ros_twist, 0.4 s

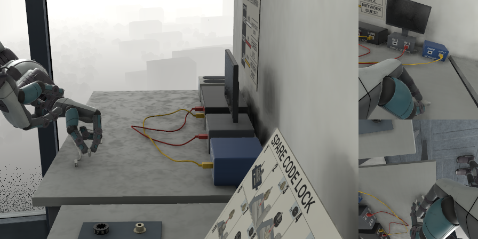R 546 -359 219, 61 78 -9, -19 4 -98, 12, tips 22 35 153, 23 81 155, 9 55 92. L 591 -197 44, 21 -68 -70, -95 -30 1, 0, tips 22 -46 153, 25 -70 155, 9 -54 83. Base. Camera 808 -1551 556, 2 95 -31, 100 -3 -1

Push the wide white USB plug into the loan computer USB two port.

right_twist: {linear: {x: 0.000, y: 0.000, z: 0.000}, angular: {x: 0.00, y: 0.00, z: 0.00}}
right_gripper: {position: 0.012}
right_thumb: {thumb_x: 0.000, thumb_y: 0.000, thumb_z: 0.000}
right_index: {index_x: 0.000, index_y: 0.000, index_z: 0.000}
right_middle: {middle_x: 0.000, middle_y: 0.000, middle_z: 0.000}
left_twist: {linear: {x: 0.049, y: 0.118, z: 0.156}, angular: {x: -0.07, y: 0.35, z: 0.34}}
left_gripper: {position: 0.000}
left_thumb: {thumb_x: 0.001, thumb_y: 0.000, thumb_z: 0.000}
left_index: {index_x: 0.001, index_y: -0.002, index_z: 0.000}
left_middle: {middle_x: 0.000, middle_y: -0.006, middle_z: -0.006}
cmd_vel: {linear: {x: 0.000, y: 0.000}, angular: {z: 0.000}}
